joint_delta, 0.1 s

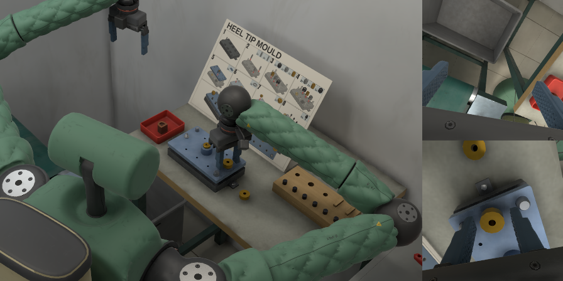R joints 87 35 -71 127 -80 106 28, 549 -39 73, -1 0 -100, -91 41 1, 45. L joints 102 64 -79 103 100 -110 41, 719 439 183, 1 0 -100, 0 -100 0, 110. Torso joints 456. Camera -594 -631 1283, 65 37 -66, 54 -84 6

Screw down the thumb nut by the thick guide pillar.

R491498509500496508348500
